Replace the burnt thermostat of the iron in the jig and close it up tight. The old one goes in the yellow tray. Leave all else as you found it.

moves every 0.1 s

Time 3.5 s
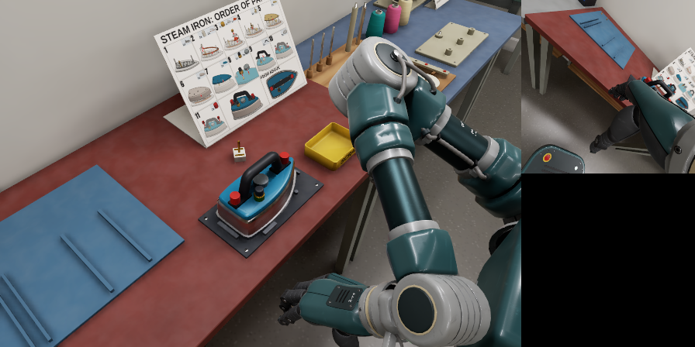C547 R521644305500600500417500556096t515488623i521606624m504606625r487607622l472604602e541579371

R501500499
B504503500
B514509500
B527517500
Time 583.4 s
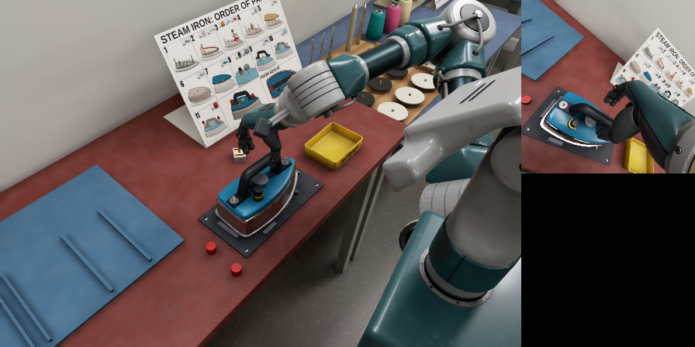C547 R500637393500600500428500569049t515515624i523578626m506580625r490540566l478539560e590585418

R500505498t500499500i500499500
R500505498t500501500i500499500m500499500
R500505498t500506500i500497500m500497500r500500499l501500499
R500506499t500501500i500499500m500499500r499500500
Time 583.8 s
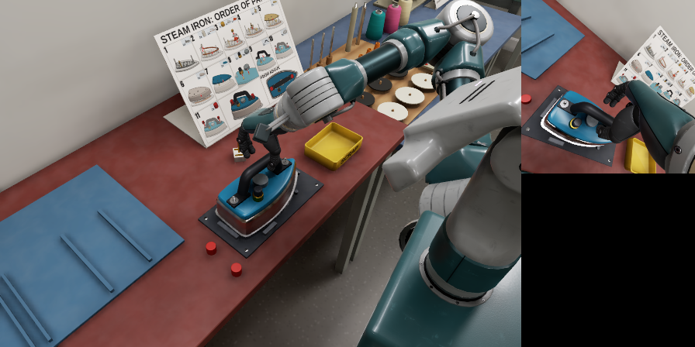C547 R500639393500600500428500569044t515518624i523576626m506578625r490540565l479539559e589586419

R500506499m500499500l501500500
R501505499r500500501
R501505498
R500505498e500499500
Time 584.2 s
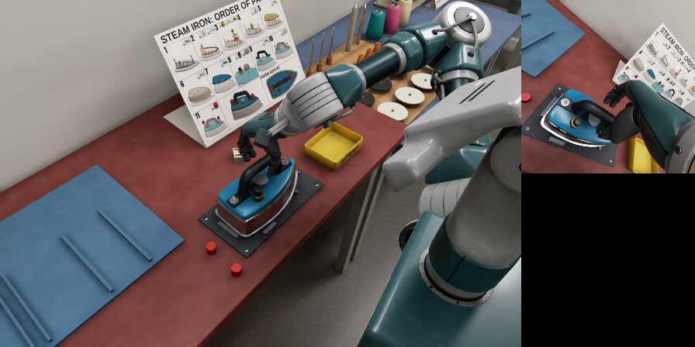C547 R500642393500600500428500569046t515516624i523577626m506578625r490540566l479539560e589587419

R500505499
hold
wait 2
Rt500501500i500499500
Rt500505500i500495500m500495500
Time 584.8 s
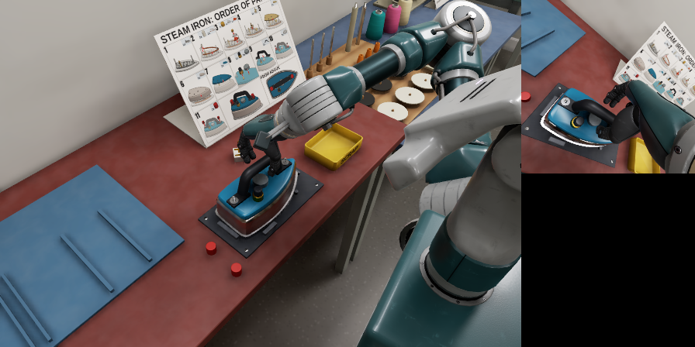C547 R500643393500600500428500569046t515516624i523577626m506578625r490540566l479539560e589587419

hold
R500500498t500505500i500495500m500495500
Rt500504500i500494500m500495500
Rt500504500i500494500m500495500
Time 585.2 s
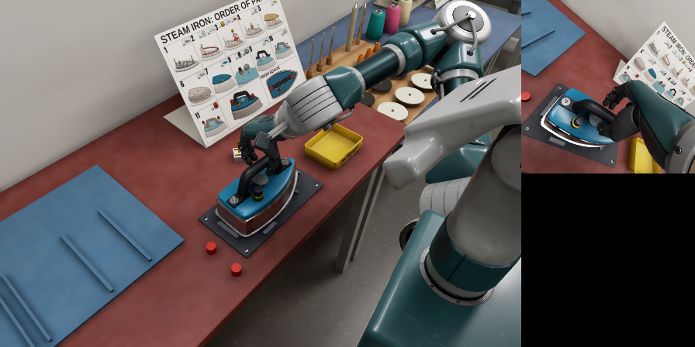C547 R500643393500600500428500569033t515522624i523570626m506571625r490540566l479539560e589587419

Rt500504500i500494500m500495500
Rt500504500i500494500m500495500
Rt500504500i500494500m500495500
Rt500504500i500494500m500495500
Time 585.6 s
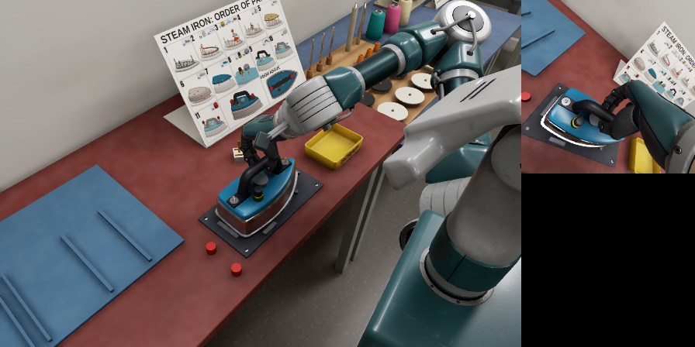C547 R500643393500600500428500569022t515527624i523563626m506565625r490540566l479539560e589587419

Rt500500499i500499500m500495500
Rt500499500m500495500
Rt500505499i500495498m500499499
Rt501514497i499492498m500497498r500500498l500500498
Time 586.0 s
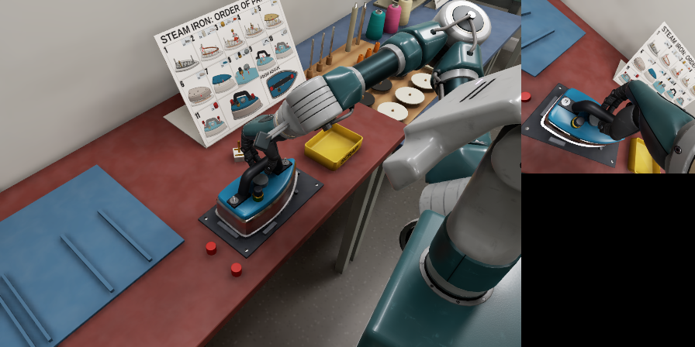C547 R500643393500600500428500569020t515526624i524561626m506561626r490540566l479539560e589587419

Rt502520495i499490497m500495497r500500497l500500497
Ri498490497m500493497r500500497
Ri498489496r500500497l501500497
Rr500500497
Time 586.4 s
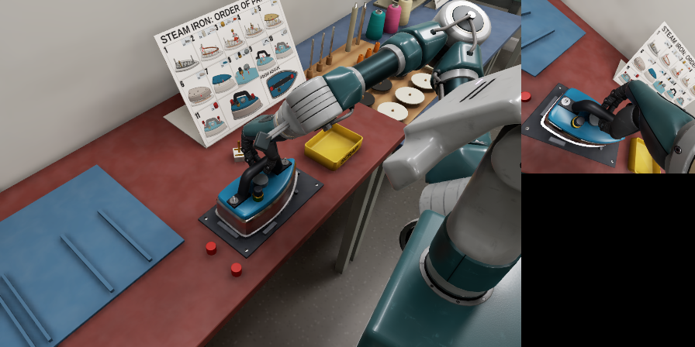C547 R500643393500600500428500569018t515528624i524561626m506561625r490540563l479539556e589587419

Rr500500497l501500498
Rr500500497l500500498
R500498499
R500496499r500501497l500501498
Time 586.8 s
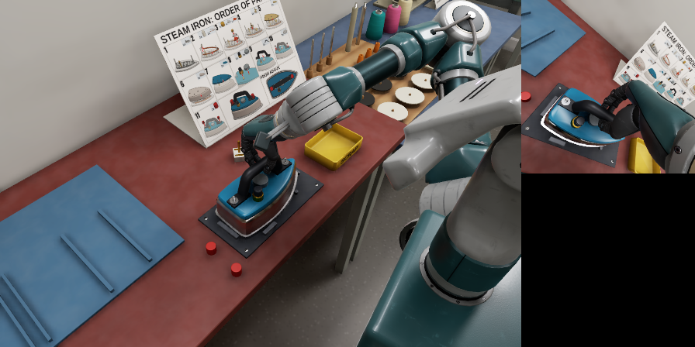C547 R500643393500600500428500569018t515528624i524560626m506561625r491540559l479539554e589587419

R500495499
R500495499
R500496499r499501499l500501499
R501496498
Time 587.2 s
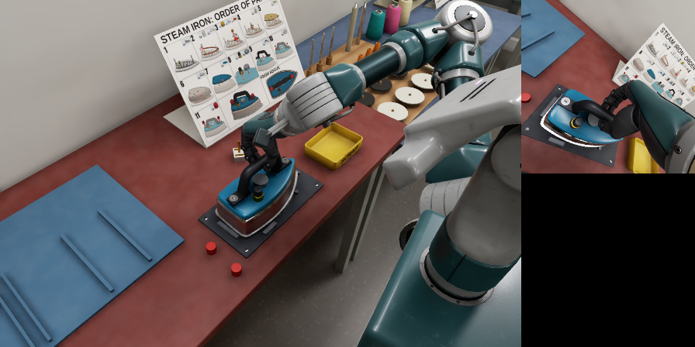C547 R500641393500600500428500569018t515528624i524560626m506561625r490541557l479540552e589586419

R501496498
R500495498r500501499l500501499
R500495499
R500496499
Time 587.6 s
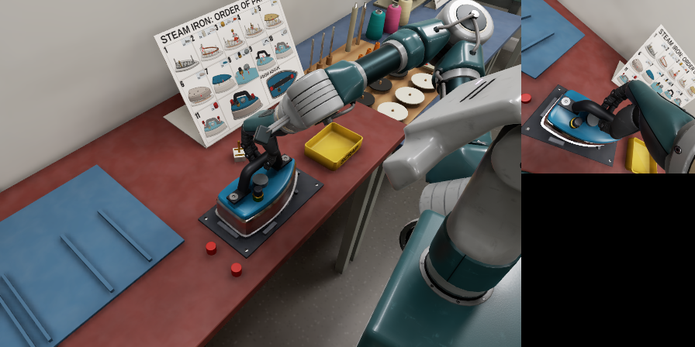C547 R500640393500600500428500569018t515528624i524560626m506561625r490542556l478542551e589586419

R500496498
R500496498
R500495498
R500495498
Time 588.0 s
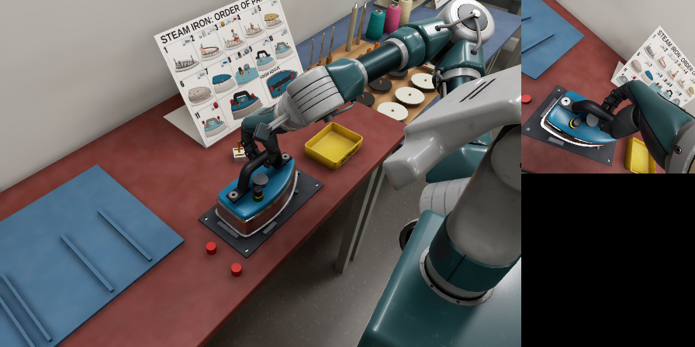C547 R500638393500600500428500569018t515528624i524560626m506561625r490542556l478542551e590585419

R500495498
R500496499
R500497499
hold
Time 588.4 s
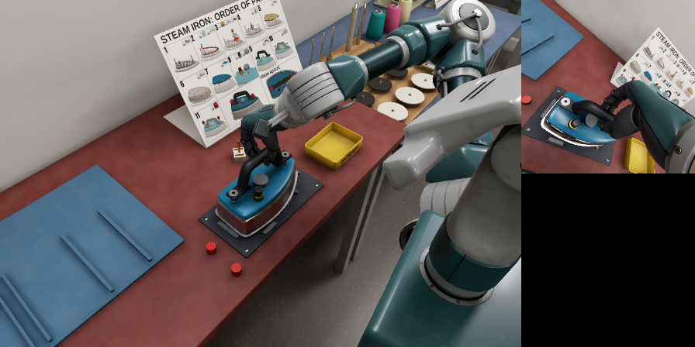C547 R500637393500600500428500569018t515528624i524560626m506561625r490542556l478542551e590585419

hold
hold
R500497498
R500494498
R500491499
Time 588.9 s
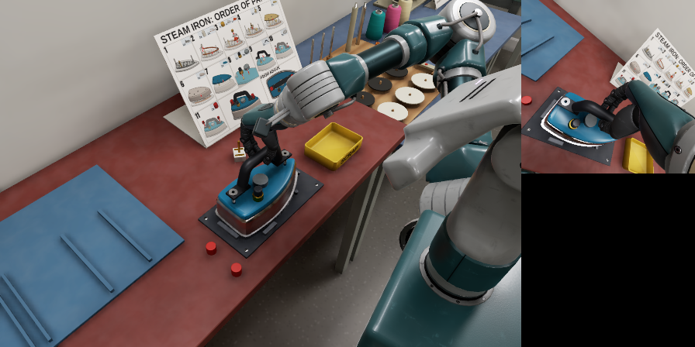C547 R500636393500600500428500569018t515528624i524560626m506561625r490542556l478542551e590585418

R498489499
R493490501
R487493503
R482497504
